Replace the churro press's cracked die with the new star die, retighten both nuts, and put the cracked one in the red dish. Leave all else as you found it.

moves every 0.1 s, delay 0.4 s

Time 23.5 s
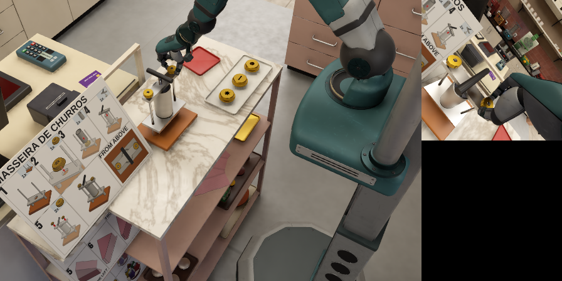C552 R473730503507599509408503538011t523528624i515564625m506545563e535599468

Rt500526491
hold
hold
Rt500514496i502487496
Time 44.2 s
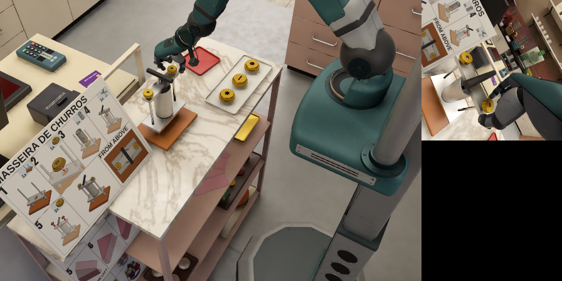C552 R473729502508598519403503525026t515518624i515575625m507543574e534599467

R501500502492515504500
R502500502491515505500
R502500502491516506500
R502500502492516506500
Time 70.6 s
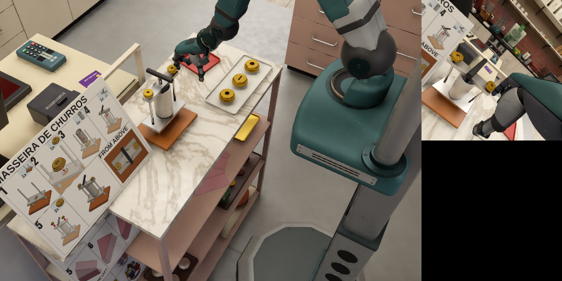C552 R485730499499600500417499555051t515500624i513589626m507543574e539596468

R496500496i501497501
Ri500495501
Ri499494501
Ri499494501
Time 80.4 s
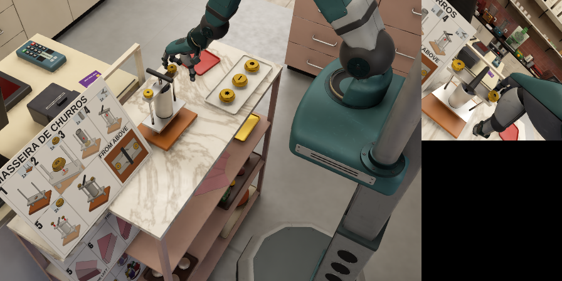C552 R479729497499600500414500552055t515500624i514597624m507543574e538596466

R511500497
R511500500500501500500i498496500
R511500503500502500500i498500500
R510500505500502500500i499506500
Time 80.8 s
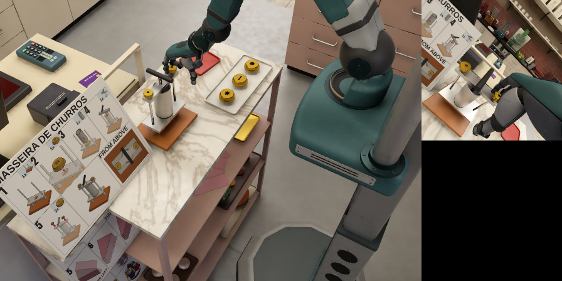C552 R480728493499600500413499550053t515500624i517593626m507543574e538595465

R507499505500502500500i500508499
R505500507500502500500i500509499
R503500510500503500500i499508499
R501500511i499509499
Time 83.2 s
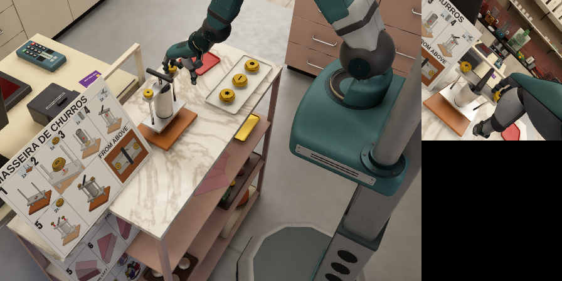C552 R480728493499600500413499550053t515500624i517594626m507543574e538595465

R508500508i498504499
R505500508500502500500i499505499
R503500509500502500500i500506499
R500500510500502500500i500507499
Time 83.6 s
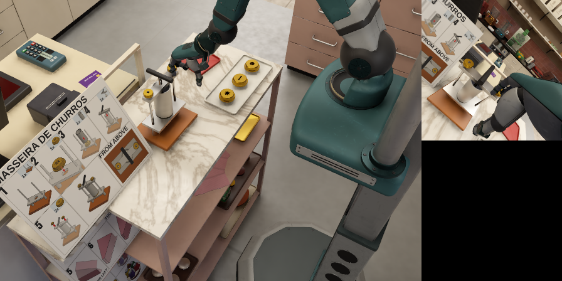C552 R484728492499600501414499550050t515500624i516587626m507543574e539594465

R498500510500502500500i500507499
R495500509i501508499
R492500508i501508499
R490499506i502507499
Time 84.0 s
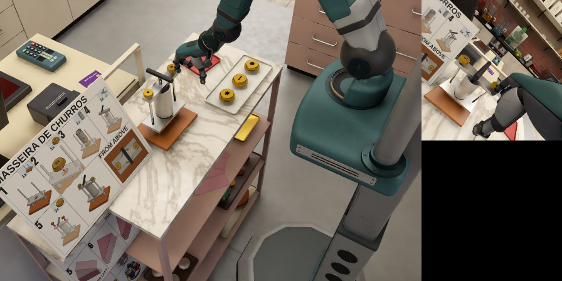C552 R487728495499600501415499553050t515500624i514588626m507543574e540594466

R489499503
R489499500500499500500i503503500
R490500498i502500500
R491500496500498500500i502497501
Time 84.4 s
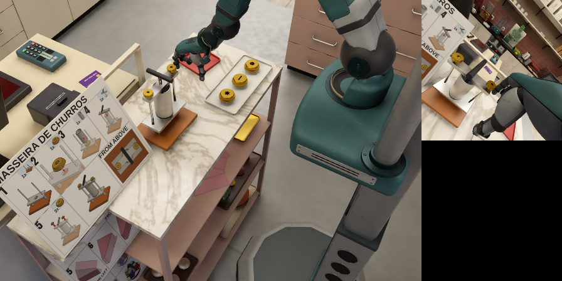C552 R486728499499600500416499555052t515500624i513592625m507543574e540594467

R493500495500498500500i501496501
R496500496i501496501
Ri500495501
Ri500495501
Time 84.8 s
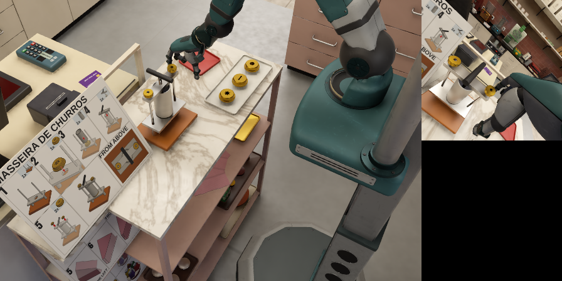C552 R481728500499600500416499554056t515500624i515599624m507543574e539595468

Ri499494501
hold
Ri499494500
Ri500493500
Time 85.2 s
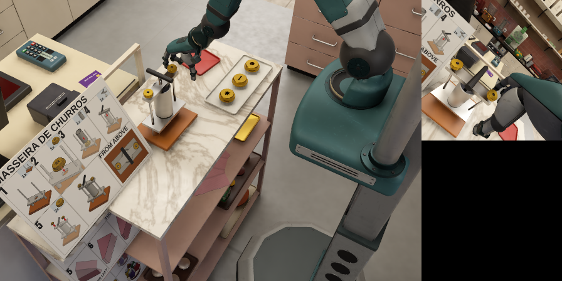C552 R479728498499600500415499553055t515500624i516597625m507543574e538596467

R499500500t500502500i500495501
R495500503t500507501i500492502m500500499
R491501506t500510501i500490502m500500497
R487501509t500511501i500489501
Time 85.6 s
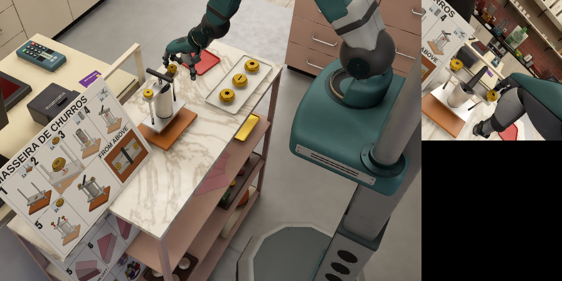C552 R479728498499600500415499553054t515500624i515596625m507543574e538596467

R487501510t500505500i500495500m500500497
R490500507t500506499i500494499m500500497
R495499504t500496499i500504499m500500504
R498499501t500506499i500493499
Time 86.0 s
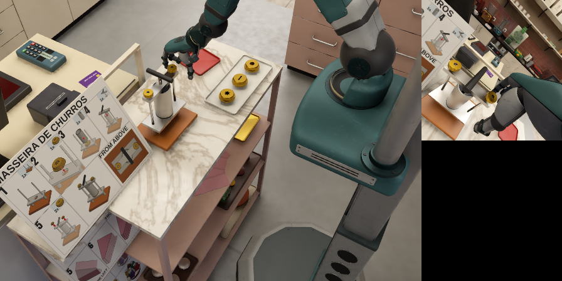C552 R477728500499600500415499553046t515505625i515589626m507543573e537597467

Rt500502499i500497499m500501504
Rt500502500i500498500
Rt500504500i500495500
hold
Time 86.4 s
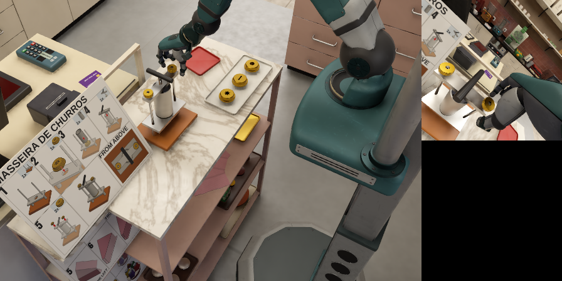C552 R473729502500600500415500553035t515512625i515582626m507543570e536599468

hold
Rt500504500i500495500
Rt500504500i500495500
Ri500495500
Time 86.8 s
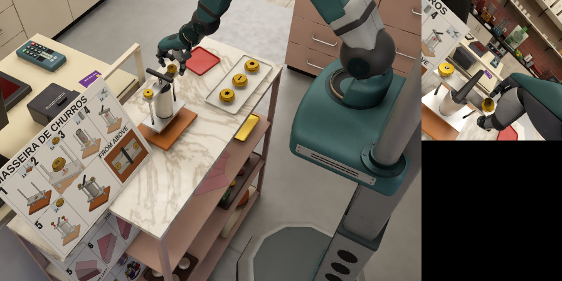C552 R473729502499600500415499553032t515514624i515580626m507544574e536599468

Rt500504500i500495500
Rt500504500i500495500
Rt500504500i500495500
Rt499504500i500499500
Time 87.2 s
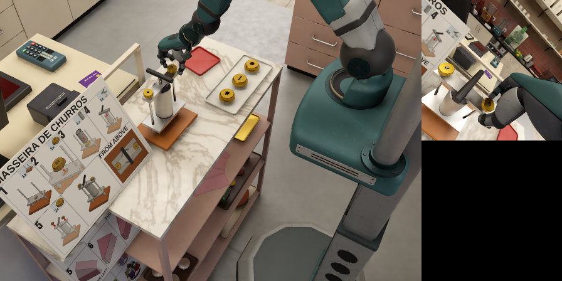C552 R473729502499600500415499553023t516520624i515572625m507544574e536599468

Rt499505500
hold
Rt500501500i500497500
Rt500504499i500492499
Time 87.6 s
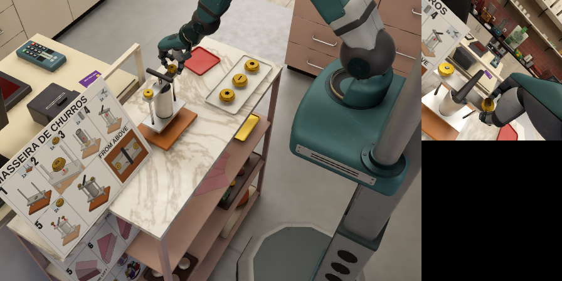C552 R473729503499600500415499553017t516524624i515567626m507544574e536599468

Rt501508498i501488497m500500497
Rt501511497i502486496
R500499500t501511497i502488496m500500497
R501498500t501513497i502487497m500500497
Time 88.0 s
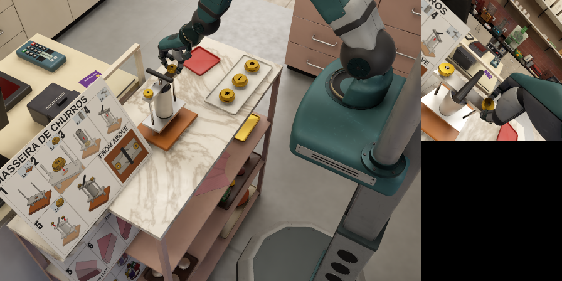C552 R473729502499600500415499553014t515527625i515568626m507544574e536599468

R501497499m500500497
R500497499m500500497
Ri502486496m500500497
R500499500
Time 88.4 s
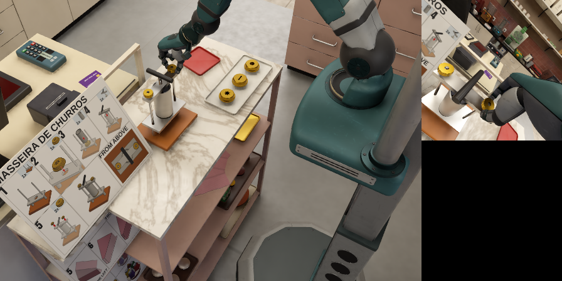C552 R473729503499600500415499553012t515527624i515565625m507544571e536599468

Rm500500497
hold
Rt500512497m500500497
hold
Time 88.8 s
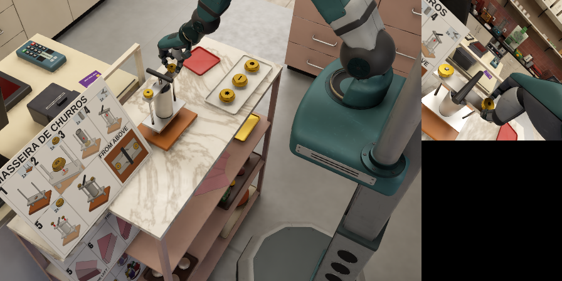C552 R473728502499600500415499553012t516528624i515566626m507544567e536598468

hold
R500497500
R500494500
R500491500
R501489499
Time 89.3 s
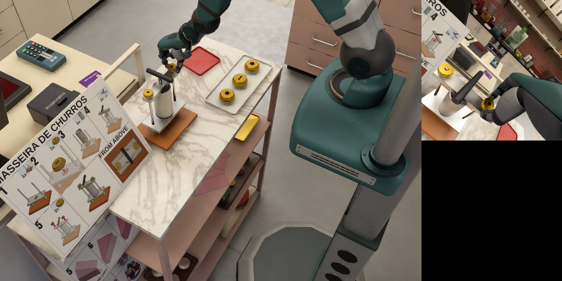C552 R473728502499600500415499553012t515528624i515566626m507544564e536598468

R505487498
R511487496
R521492494500501500500
R528497492500502500500
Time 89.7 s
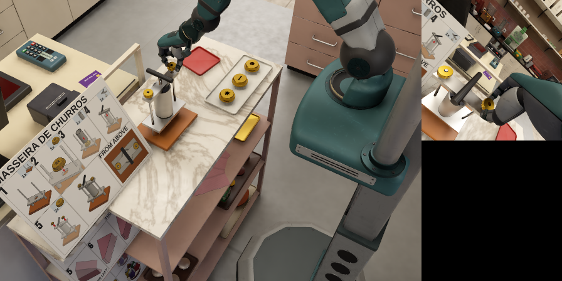C552 R473726502499600500415499553012t515528624i515565626m507544563e537597467

R532503492500502500500
R532507492500502499500
R531517493500503499500
R529527493
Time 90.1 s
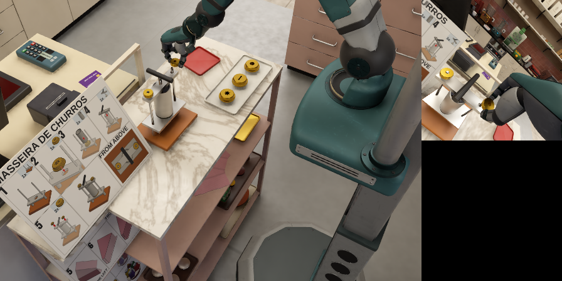C552 R477721501499600500415499553012t515528624i515565626m507544563e541592465

R525538494500502500500
R520543494500502500500
R516544495
R513543495500501500500
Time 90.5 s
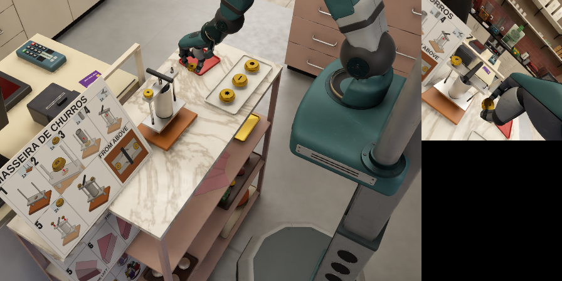C552 R490724498499600500417499556012t515528624i515565626m507544563e545590465

R511543496500501500500
R510543497
R507542498500501500500
R506541498
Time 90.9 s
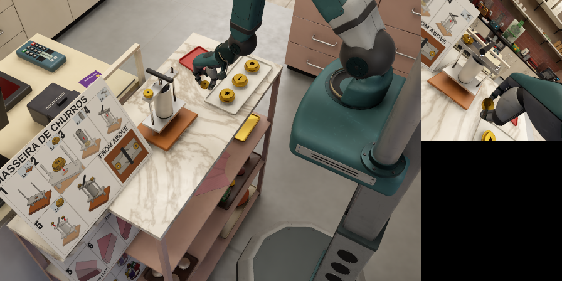C552 R499741495499600500419499558012t515528624i515565626m507544563e536601473

R504538499
R502533500
R501528500
R501524500
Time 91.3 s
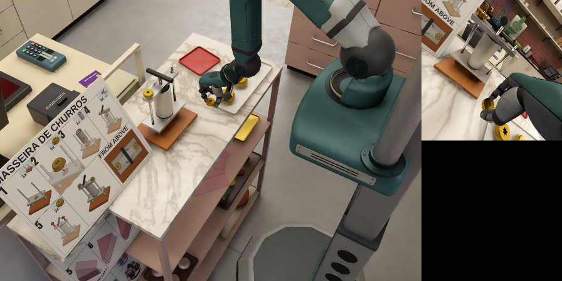C552 R503758494499600500419499559012t515528624i515565626m507544563e527618481

R500516500
R500510500
R500505500
R501503500
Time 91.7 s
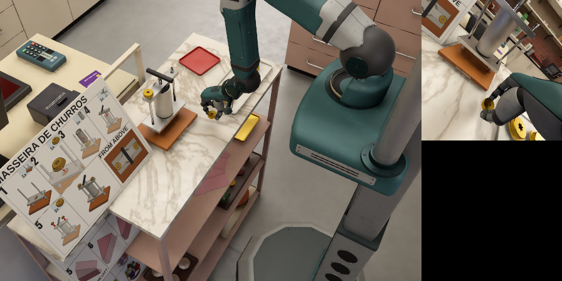C552 R504773493500600500420500559012t515528624i515565626m507544563e522632484

R500501500
hold
hold
hold
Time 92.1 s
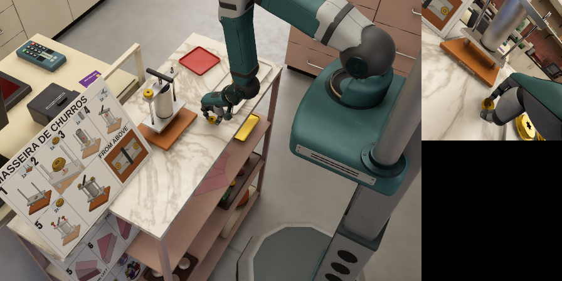C552 R504778493500600500420500559012t515528624i515565626m507544563e521638485

R500500500
R500501500
hold
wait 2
R500501500
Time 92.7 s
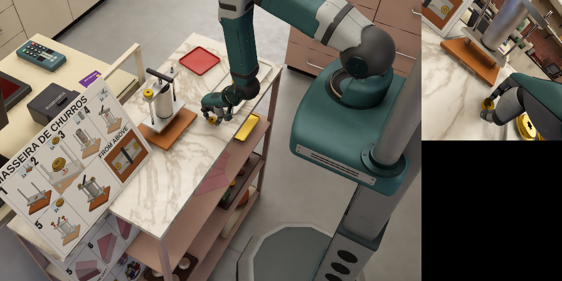C552 R504778493499600500420499559012t515528624i515565626m507544563e521638485

R500502500
hold
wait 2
Rt500506498i501493498
Rt500499500i500499500
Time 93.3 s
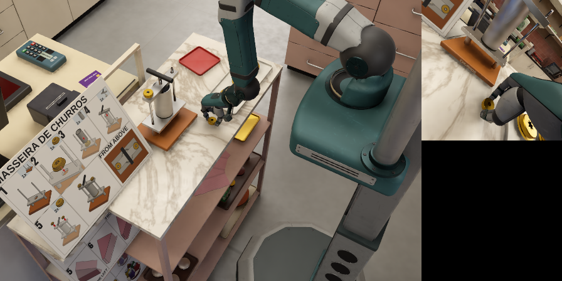C552 R504779493499600500420499559012t515528624i515565626m507544563e521639486

Rt500498500i500502500
Rt500497500i500505500
Rt500491500i500511500m500500502
Rt500489500i500512500m500500506
Rt500493500i500508500
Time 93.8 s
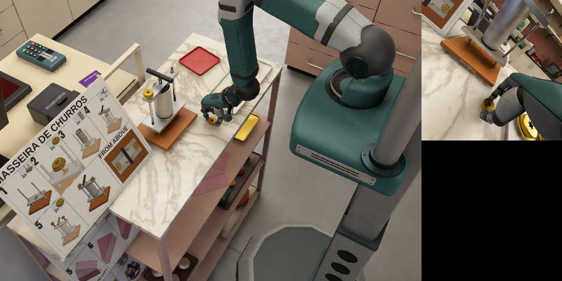C552 R504779493499600500420499559014t515526625i515565626m507544563e521639486

Ri500503500m499500506
Rm499500505
Ri500499500m499499505
R500498500
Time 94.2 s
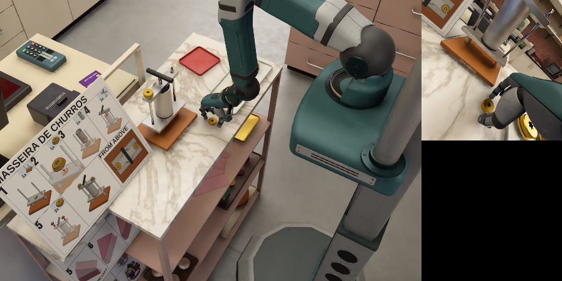C552 R504779493499600500420499559028t515517625i515577626m507544567e521639486

R500494500
R500490500
R500486500
R501487500
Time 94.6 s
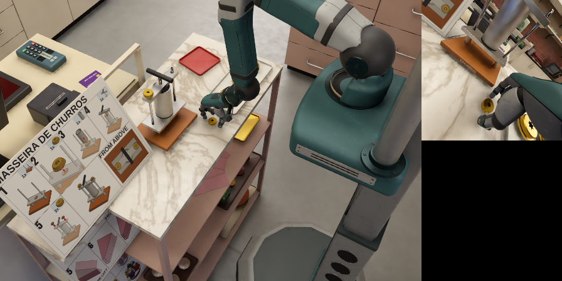C552 R504779493499600500420499559030t515516625i515578626m506543573e521639486

R500493500
hold
hold
hold
